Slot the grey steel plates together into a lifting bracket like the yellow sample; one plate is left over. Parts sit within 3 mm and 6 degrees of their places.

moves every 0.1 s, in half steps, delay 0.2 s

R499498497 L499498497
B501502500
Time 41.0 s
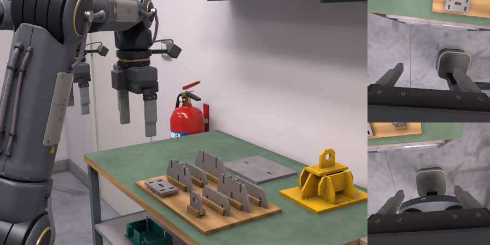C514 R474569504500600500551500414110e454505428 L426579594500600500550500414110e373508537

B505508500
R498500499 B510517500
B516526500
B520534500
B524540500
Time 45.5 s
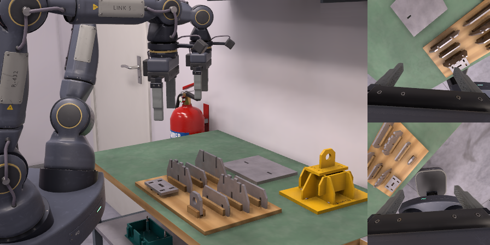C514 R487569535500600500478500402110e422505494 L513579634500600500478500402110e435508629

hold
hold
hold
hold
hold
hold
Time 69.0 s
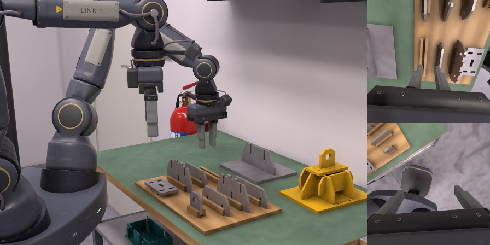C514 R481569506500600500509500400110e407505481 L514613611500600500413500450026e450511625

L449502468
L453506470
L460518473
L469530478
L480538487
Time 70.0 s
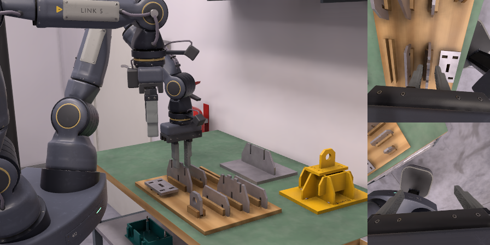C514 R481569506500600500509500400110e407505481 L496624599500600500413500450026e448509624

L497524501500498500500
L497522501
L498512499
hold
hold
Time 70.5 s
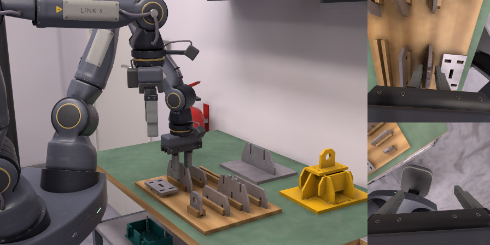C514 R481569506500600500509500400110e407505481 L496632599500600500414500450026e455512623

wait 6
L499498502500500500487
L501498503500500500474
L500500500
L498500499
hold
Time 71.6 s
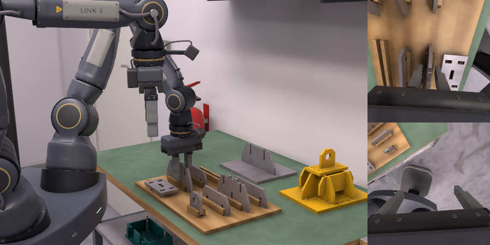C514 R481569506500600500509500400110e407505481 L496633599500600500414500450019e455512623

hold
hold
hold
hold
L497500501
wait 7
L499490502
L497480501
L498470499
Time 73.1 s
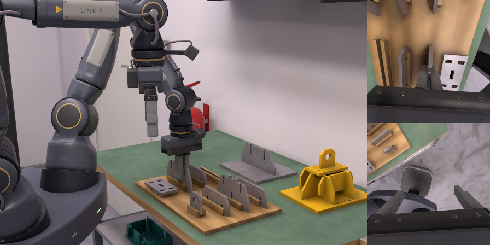C514 R481569506500600500509500400110e407505481 L496633599500600500414500450006e455512623

L499464497
L498456499
L497452501
L497452501
L498452499500496500500
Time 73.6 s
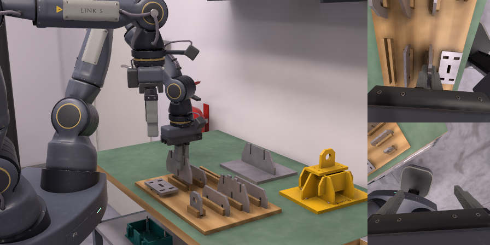C514 R481569506500600500509500400110e407505481 L496624599500600500414500450006e449510624

L502446501500484500500
L504448505500474500500
L517452515500470500500
L529462525500470500500
L542478535500468500500
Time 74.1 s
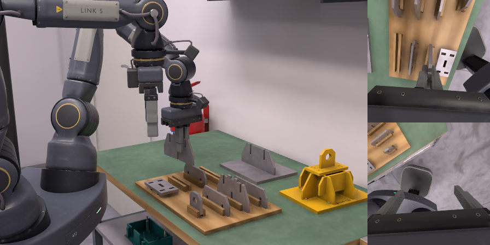C514 R481569506500600500509500400110e407505481 L497611600500600500421500439006e439507626

L547490539501466498500
L548498540503464499500
L551498544502464501500
L551498544500464500500
L549496542501464498500
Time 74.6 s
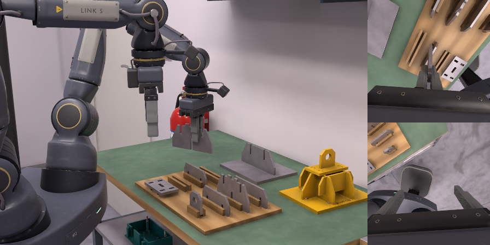C514 R481569506500600500509500400110e407505481 L509608610500600500444500417006e443508625

L551496544501464498500
L551496544500464500500
L551496544500464500500
L551496544500464500500
L549496542501464498500
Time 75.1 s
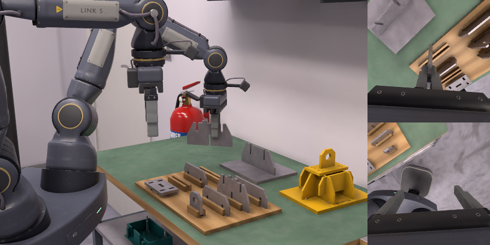C514 R481569506500600500509500400110e407505481 L524608622500600500475500403006e453512625

L547496541503464499500
L547496541500464500500
L544496539500468500500
L545496538500468500500
L543494537500468500500
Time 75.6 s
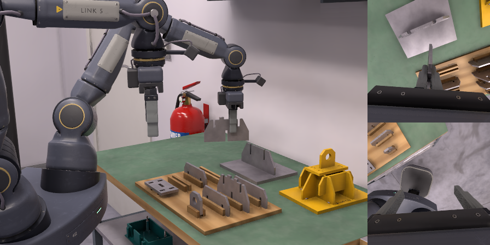C514 R481569506500600500509500400110e407505481 L537608634500600500509500400006e465517625

L542494535501470498500
L540496537501472498500
L538496533500472500500
L535496531500474500500
L531500526500482500500
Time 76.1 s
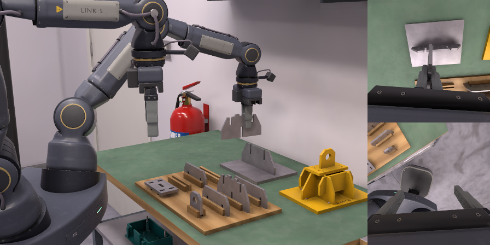C514 R481569506500600500509500400110e407505481 L549608644500600500537500407006e475526625

L527506521500488500500
L518514516
L509522508
L503522502
L498518499
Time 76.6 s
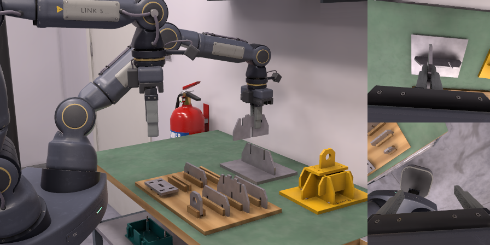C514 R481569506500600500509500400110e407505481 L557611651500600500549500413006e484535627

L497508498
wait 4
L497494498
L497492498
hold
hold
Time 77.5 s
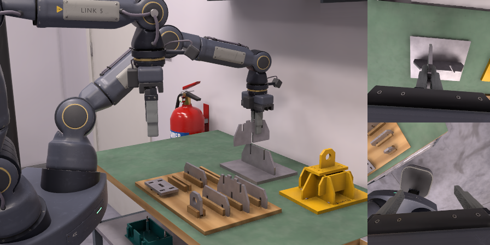C514 R481569506500600500509500400110e407505481 L557615651500600500549500413006e485537627

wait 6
L497496498
L496498495502500501500
L496500495
L495500497
L494500499
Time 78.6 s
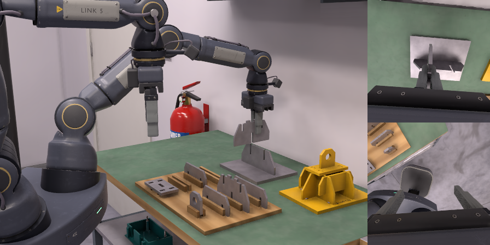C514 R481569506500600500509500400110e407505481 L557615651500600500549501413006e485536627

L496498500
L497500498
L497504498
L497506498
L498504499
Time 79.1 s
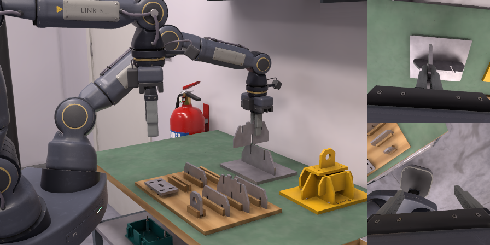C514 R481569506500600500509500400110e407505481 L557616650499600501549501413006e485536627

L498504499
L498504499
L497506498
L497506498
L497504498
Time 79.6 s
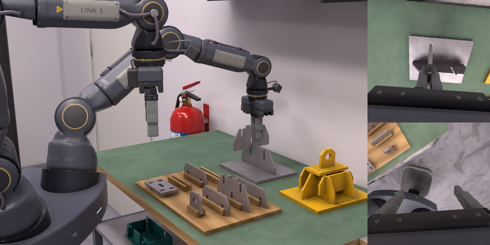C514 R481569506500600500509500400110e407505481 L557619651500600501549501413006e485537627

L497504498
L497504498
L497504498
L497504498
L497504498
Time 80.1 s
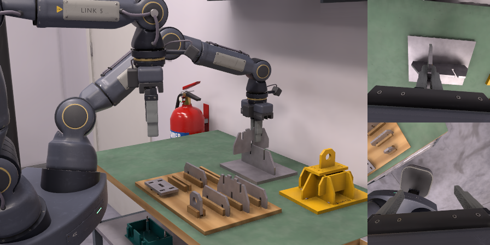C514 R481569506500600500509500400110e407505481 L557622651500600501549501413006e486538627

L498504499
L498502499
hold
L497496498
hold
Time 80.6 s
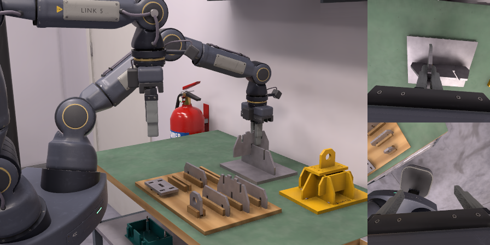C514 R481569506500600500509500400110e407505481 L557624651500600501549501413006e486539627

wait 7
L497496501
L497496501498498499500
hold
L497496498
L497498498
L498500499
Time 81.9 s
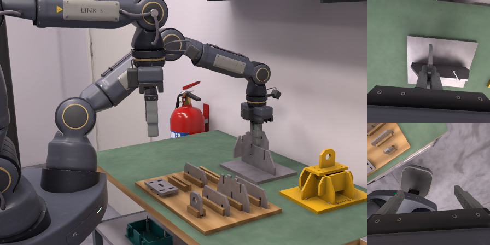C514 R481569506500600500509500400110e407505481 L557624651500600500549500413006e486539628

L498502499
L497502498
L497504498
L497504498
L497504498
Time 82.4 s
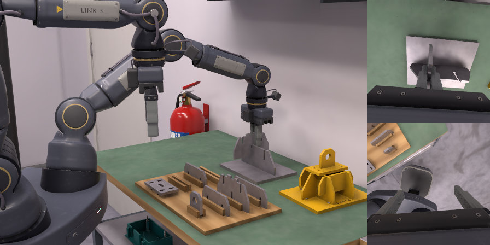C514 R481569506500600500509500400110e407505481 L557626651500600500549500413006e487539628

L497504501
L497504501
L497504498
L497504498
L497504498
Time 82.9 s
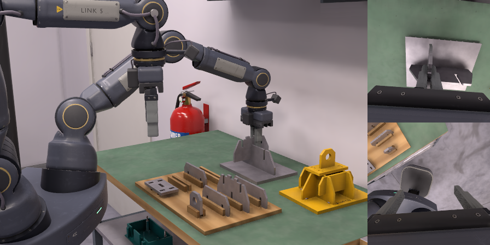C514 R481569506500600500509500400110e407505481 L557628651500600500549500413006e487540628

L497504498
L497504498
L498504499
L498504499
L497504498
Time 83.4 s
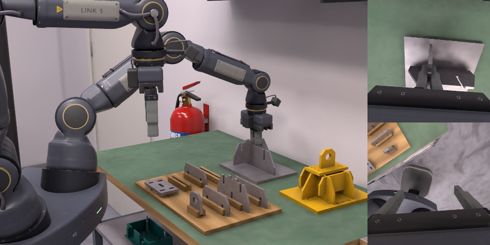C514 R481569506500600500509500400110e407505481 L557631651500600500549500413006e488541628

L497504498
L497506498
L497504498
L497500498
hold
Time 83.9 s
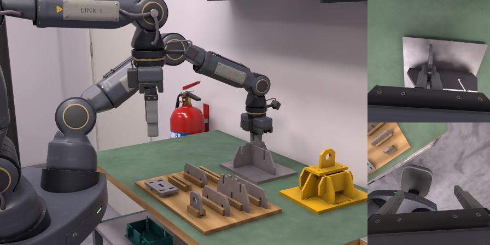C514 R481569506500600500509500400110e407505481 L557633651500600500549500413006e488542628

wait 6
L498496499
hold
hold
hold
L498498499500500500520
hold
hold
hold
hold
hold
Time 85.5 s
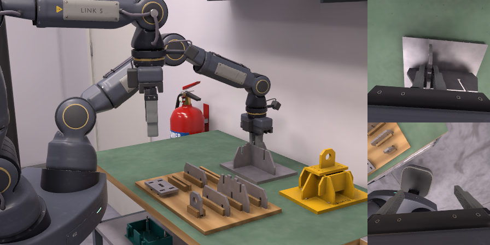C514 R481569506500600500509500400110e407505481 L557633651500600500549500413023e489543628

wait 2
L497490498
L497482498
L498476499
L498472499
L498466499
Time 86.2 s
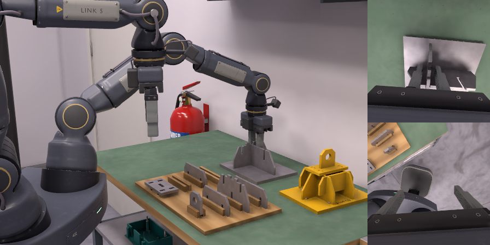C514 R481569506500600500509500400110e407505481 L557631651500600500549500413026e488542628

L497462501
L497460501
L497458498
L497456493
L496456488
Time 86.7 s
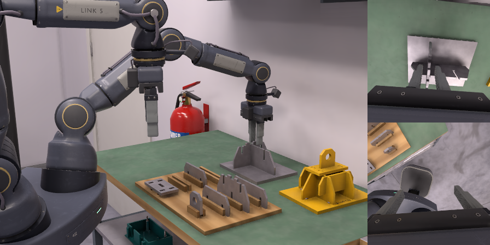C514 R481569506500600500509500400110e407505481 L557622651500600500549500413026e486539628

L492460479
L487468468500502500500
L484480457500512500500
L484490450500522500500
L483496444500528500500
